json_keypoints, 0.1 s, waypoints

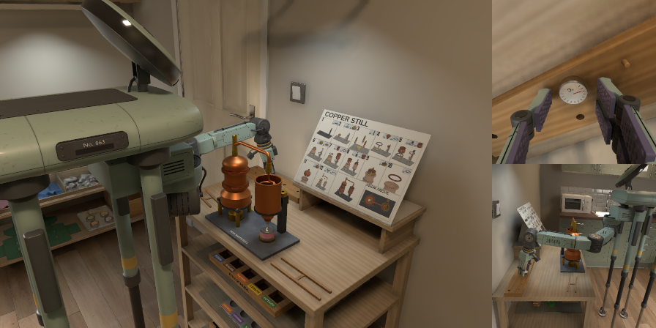R 826 291 49, 21 -12 -97, 49 87 0, 50. Base. Camera -162 -821 715, 56 74 -38, 80 -60 0
{"arm": {"points": [801.0, 305.3, 166.0, 809.1, 260.9, 49.5, 842.9, 321.8, 49.4]}, "base": [0.0, 0.0, 0.000]}

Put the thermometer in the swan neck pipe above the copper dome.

{"arm": {"points": [800.0, 305.0, 165.4, 815.3, 273.0, 48.9, 835.7, 309.3, 49.0]}, "base": [-0.8, -0.2, 0.000]}
